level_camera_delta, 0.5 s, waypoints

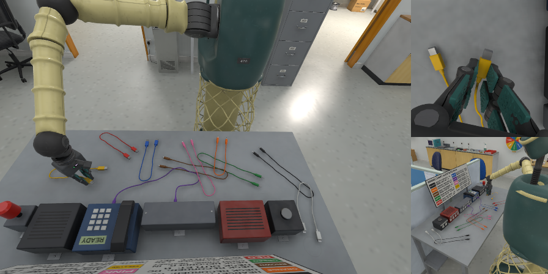R -458 720 359, 0 100 0, -45 0 -89, 15. Base. Camera 1593, 5 77 64, 100 -6 0

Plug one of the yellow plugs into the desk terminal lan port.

R494499484500539501485 B500500500
